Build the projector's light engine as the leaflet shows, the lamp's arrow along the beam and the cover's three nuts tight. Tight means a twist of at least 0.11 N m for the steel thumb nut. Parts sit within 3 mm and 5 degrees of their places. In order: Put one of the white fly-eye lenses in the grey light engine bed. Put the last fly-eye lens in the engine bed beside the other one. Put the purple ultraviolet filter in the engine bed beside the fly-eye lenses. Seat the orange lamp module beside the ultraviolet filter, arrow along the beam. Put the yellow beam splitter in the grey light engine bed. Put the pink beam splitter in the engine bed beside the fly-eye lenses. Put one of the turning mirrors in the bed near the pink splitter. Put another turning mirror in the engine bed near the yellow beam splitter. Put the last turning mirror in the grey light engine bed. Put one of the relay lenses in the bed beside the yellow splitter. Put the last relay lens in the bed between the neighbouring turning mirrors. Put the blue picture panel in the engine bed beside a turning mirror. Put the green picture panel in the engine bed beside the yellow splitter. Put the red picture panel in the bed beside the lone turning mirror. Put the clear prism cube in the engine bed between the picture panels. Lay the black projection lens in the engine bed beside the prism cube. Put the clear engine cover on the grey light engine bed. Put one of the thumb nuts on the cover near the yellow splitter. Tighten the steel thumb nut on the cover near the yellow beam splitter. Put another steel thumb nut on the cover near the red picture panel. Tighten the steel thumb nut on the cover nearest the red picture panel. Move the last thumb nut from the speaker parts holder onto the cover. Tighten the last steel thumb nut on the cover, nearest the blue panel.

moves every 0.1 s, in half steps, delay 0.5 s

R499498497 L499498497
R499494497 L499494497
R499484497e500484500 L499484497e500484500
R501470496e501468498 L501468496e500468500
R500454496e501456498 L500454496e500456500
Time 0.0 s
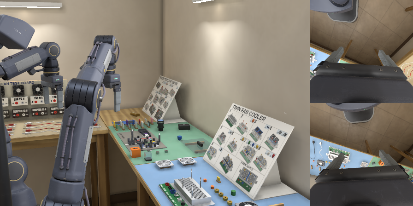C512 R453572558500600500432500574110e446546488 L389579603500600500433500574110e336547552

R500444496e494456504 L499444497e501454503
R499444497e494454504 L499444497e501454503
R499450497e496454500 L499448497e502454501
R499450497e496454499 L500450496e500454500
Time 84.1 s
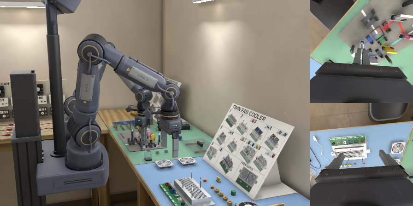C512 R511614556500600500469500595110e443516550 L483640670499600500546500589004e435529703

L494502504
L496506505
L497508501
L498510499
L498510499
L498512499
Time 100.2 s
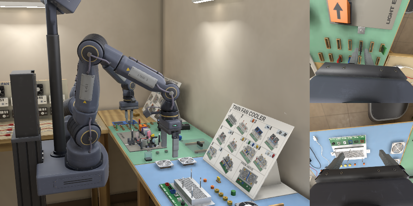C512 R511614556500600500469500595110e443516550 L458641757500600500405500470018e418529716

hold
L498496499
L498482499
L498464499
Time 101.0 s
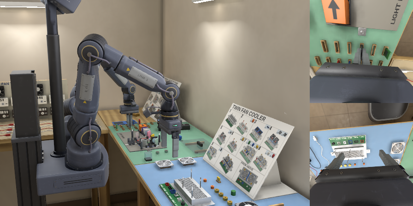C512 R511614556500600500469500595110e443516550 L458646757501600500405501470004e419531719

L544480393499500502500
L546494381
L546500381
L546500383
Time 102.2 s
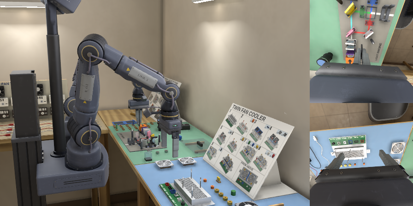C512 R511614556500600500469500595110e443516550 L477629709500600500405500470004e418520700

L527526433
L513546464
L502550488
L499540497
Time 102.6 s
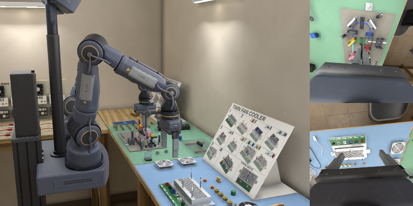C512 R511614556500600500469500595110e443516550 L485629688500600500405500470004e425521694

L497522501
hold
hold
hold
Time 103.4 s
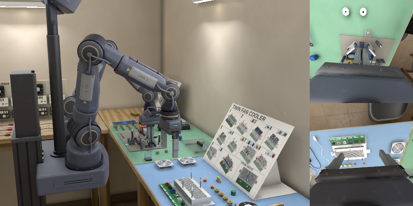C512 R511614556500600500469500595110e443516550 L491640672500600500405500470004e438525687

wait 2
L498500499
L496502499
L496504500
L496506500
L497508501
L497510501
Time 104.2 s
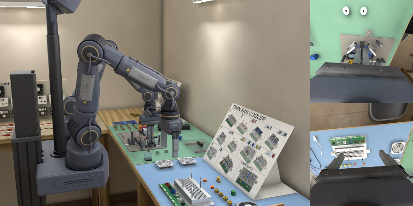C512 R511614556500600500469500595110e443516550 L491640673500600500405500470004e438525687

L497512501
L498512499
L498510499
L498510499
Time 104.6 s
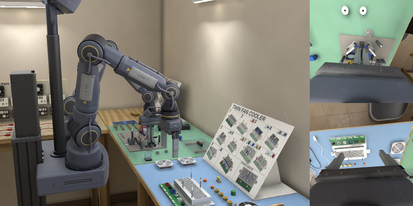C512 R511614556500600500469500595110e443516550 L491641673500600500405500470004e439526687

L497510501
hold
hold
hold
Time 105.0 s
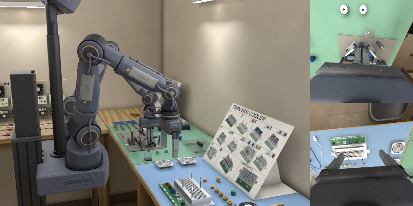C512 R511614556500600500469500595110e443516550 L491644673500600500405500470004e440527687

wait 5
L498498499500500500514
L498498499500500500508
hold
hold
hold
hold
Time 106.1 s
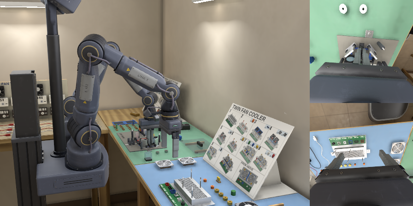C512 R511614556500600500469500595110e443516550 L491645673500600500405500470004e441527687

L497500501
hold
L497490501
L498472499
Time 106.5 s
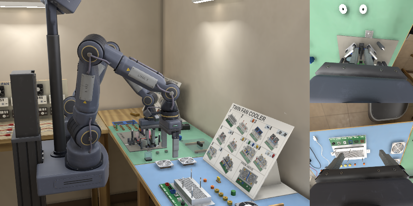C512 R511614556500600500469500595110e443516550 L491645673500600500405500470014e441527687

L494452515
L485442546
L473452584500498500506
L465476613
L460492632
L457500638
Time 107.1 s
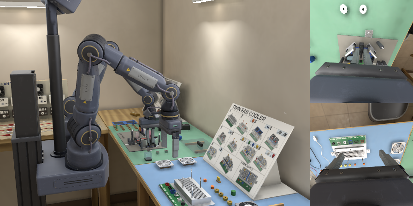C512 R511614556500600500469500595110e443516550 L491643673500600500405500470012e440526687

L457500638
L458500636
L461498635
L459498634
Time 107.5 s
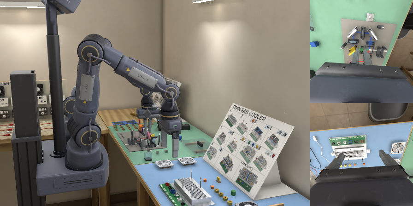C512 R511614556500600500469500595110e443516550 L487634687500600500405500469012e429523694

L458498636
L458500636
L460500632
L458498636e496532550
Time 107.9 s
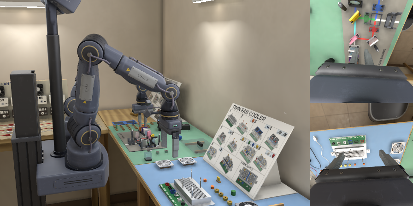C512 R511614556500600500469500595110e443516550 L478634719500600500405500469018e421524705

L461500628
L463502618
L471512590
L484524549
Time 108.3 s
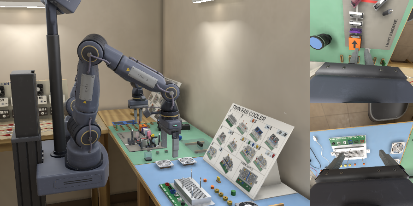C512 R511614556500600500469500595110e443516550 L472634743500600500405500469018e420527711

L494526515
hold
L498502499
hold
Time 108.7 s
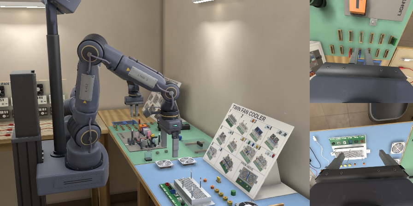C512 R511614556500600500469500595110e443516550 L464634770500600499405500469018e420534721

hold
hold
hold
L500498496
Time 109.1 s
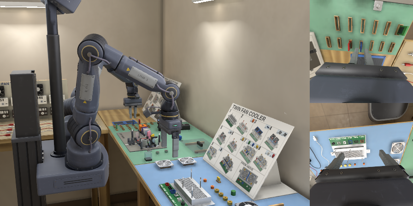C512 R511614556500600500469500595110e443516550 L462639777500600500405500469018e421538725

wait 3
L501512498
L503526499500502500500
L503534499
L501530498
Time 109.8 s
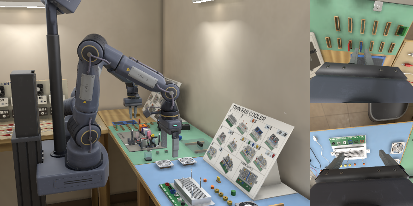C512 R511614556500600500469500595110e443516550 L462639777500600500405500469018e421538725

L499520497
L498508499501500498482
hold
hold
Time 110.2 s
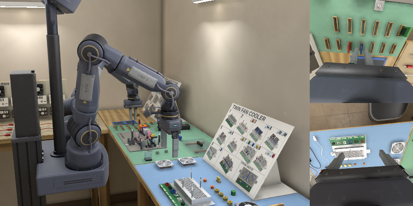C512 R511614556500600500469500595110e443516550 L463643777500600500405500470018e423540726

hold
hold
hold
L499496497
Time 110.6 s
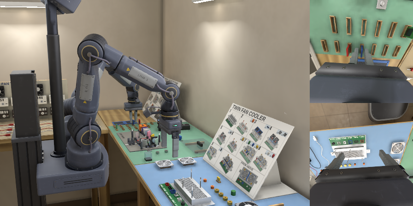C512 R511614556500600500469500595110e443516550 L463646777500600500405500470016e423541727

L499482497
L499460497
L500430496502502501500
L502416484502508501500
L510430444500526500500
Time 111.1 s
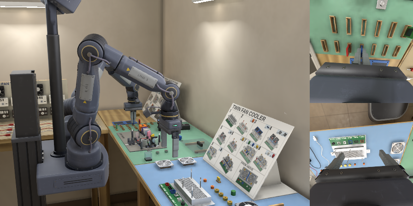C512 R511614556500600500469500595110e443516550 L463646777500600500405500470004e423541727

L518460400497546501500
L522484372499558502500
L525494364500562500500
L524498366500562500500
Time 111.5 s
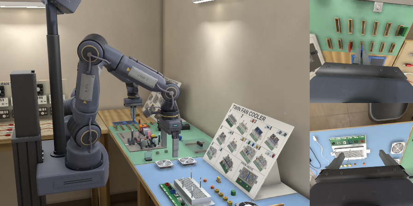C512 R511614556500600500469500595110e443516550 L463636776500600501404501471004e421538724

L524498366500562500500
L524500366499562502500
L525500364499562502500
L525498370498560499500e501494485
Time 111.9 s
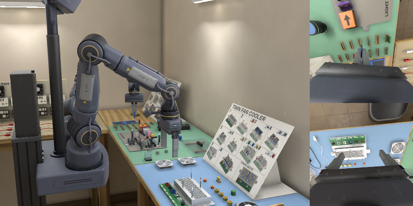C512 R511614556500600500469500595110e443516550 L466629756500600501400500503004e416528716

L525498364498564499500e507496488
L522500365498564499500
L523500368500562500500
L523502374500558500500
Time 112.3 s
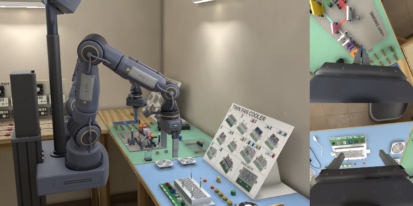C512 R511614556500600500469500595110e443516550 L471629728500600501411499546004e412523708

L522506382500554500500
L514526416497538501500
L507544452497522501500
L503552482498510499500
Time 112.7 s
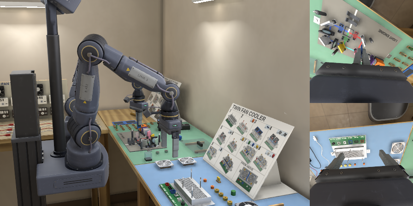C512 R511614556500600500469500595110e443516550 L477629698500600501444499583004e415522704

L500544494
L498524499
hold
L497500501
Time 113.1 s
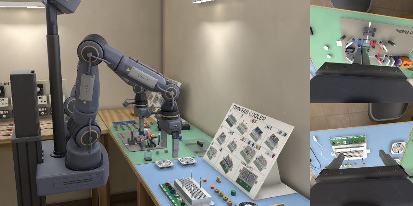C512 R511614556500600500469500595110e443516550 L480633680500600501468499595004e422523701

hold
hold
L499500504500498500500
L498502506500496500500
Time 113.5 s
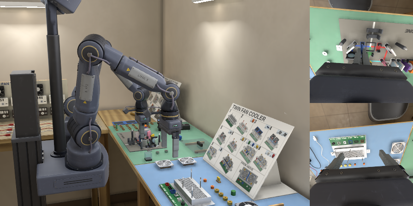C512 R511614556500600500469500595110e443516550 L480640679500600500471500596004e429526701

L497506503
L497510501
L498510499
L498510499
L498510499
L497510501
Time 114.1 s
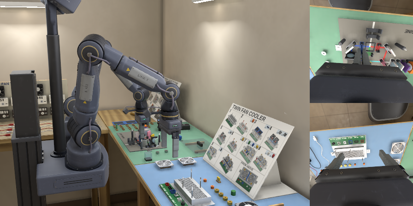C512 R511614556500600500469500595110e443516550 L480640680500600500470500595004e430526701

L497512501
L498510499
L498506499
L498500499
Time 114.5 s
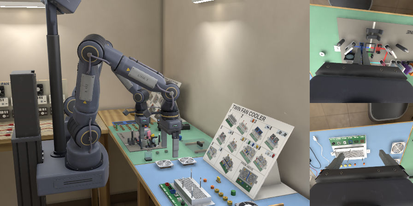C512 R511614556500600500469500595110e443516550 L480643680500600500469500595004e431527701

hold
hold
hold
hold
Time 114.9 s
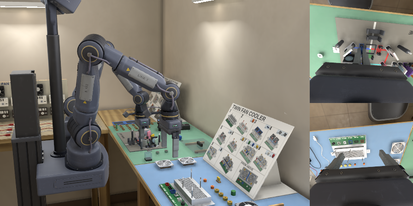C512 R511614556500600500469500595110e443516550 L480645680500600500470500595004e433527701

hold
L499500502500500500514
L499500502500500500508
hold
L498498499
hold
L498498499
L498496499
L498484499
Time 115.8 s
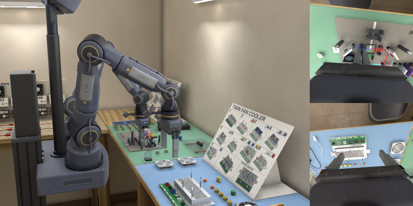C512 R511614556500600500469500595110e443516550 L480645680500600500470500595017e433528701

L497466503500498500500
L485448522500486500500
L471444545500472500506
L453462574500454500500
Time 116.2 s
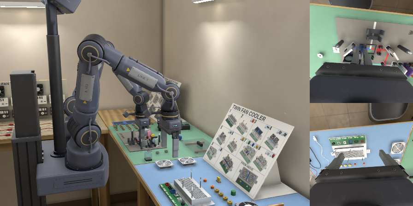C512 R511614556500600500469500595110e443516550 L480645680500600500469500595012e433527701

L440484597500438500500
L434498608500432500500
L432500614500428500500
L434500610500430500500
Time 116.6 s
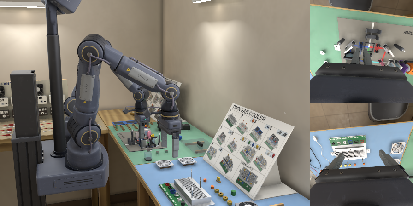C512 R511614556500600500469500595110e443516550 L479639681500600500466500594012e427525702

L434498610500430500500
L431498611500430500500
L434498610502432501500
L431500611502430501500
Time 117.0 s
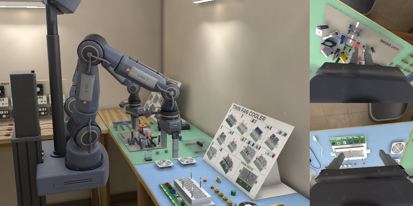C512 R511614556500600500469500595110e443516550 L468634700500600500432500573018e412521704

L434500610502430501500
L439502601500436500500
L446508587500446500500
L465520555500466500500
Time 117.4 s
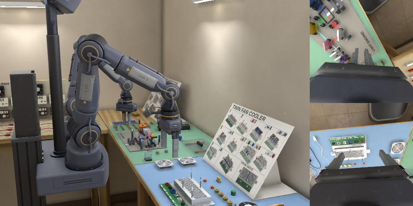C512 R511614556500600500469500595110e443516550 L456634722500600499405501532018e403520704

L485526524502484501500
L496520505
hold
hold
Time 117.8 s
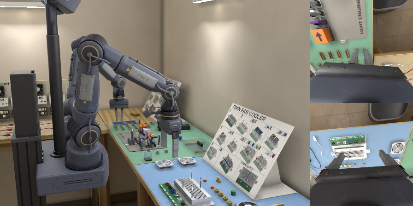C512 R511614556500600500469500595110e443516550 L443634745500600500401500484018e402521707

hold
L500510494500502500500
L499524491500504500500
L498532493
